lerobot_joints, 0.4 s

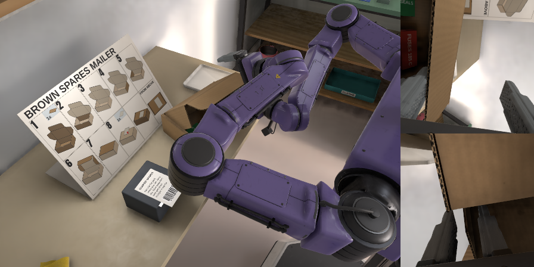R joints 96 32 57 129 -136 -127 163, 519 -112 109, 98 -15 -12, 15 99 -1, 30. L joints 102 24 92 120 -102 -106 32, 505 -32 232, 84 -15 -52, 52 -8 85, 90. Torso joints 660. Base. Camera 112 608 794, 42 -54 -73, -80 -60 -2
{"right_j1.pos": 96.5, "right_j2.pos": 32.3, "right_j3.pos": 57.3, "right_j4.pos": 128.6, "right_j5.pos": -135.9, "right_j6.pos": -127.0, "right_j7.pos": 163.1, "right_grip.pos": 32, "left_j1.pos": 101.9, "left_j2.pos": 23.6, "left_j3.pos": 92.0, "left_j4.pos": 120.2, "left_j5.pos": -102.0, "left_j6.pos": -105.8, "left_j7.pos": 32.0, "left_grip.pos": 96, "t1.pos": 659.7, "forward.pos": 0.0, "left.pos": 0.0, "turn_left.pos": 0.0}

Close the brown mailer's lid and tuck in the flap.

{"right_j1.pos": 96.5, "right_j2.pos": 32.3, "right_j3.pos": 57.3, "right_j4.pos": 128.5, "right_j5.pos": -135.9, "right_j6.pos": -126.9, "right_j7.pos": 163.0, "right_grip.pos": 0, "left_j1.pos": 101.9, "left_j2.pos": 23.6, "left_j3.pos": 92.0, "left_j4.pos": 120.2, "left_j5.pos": -102.0, "left_j6.pos": -105.8, "left_j7.pos": 32.0, "left_grip.pos": 96, "t1.pos": 659.7, "forward.pos": 0.0, "left.pos": 0.0, "turn_left.pos": 0.0}
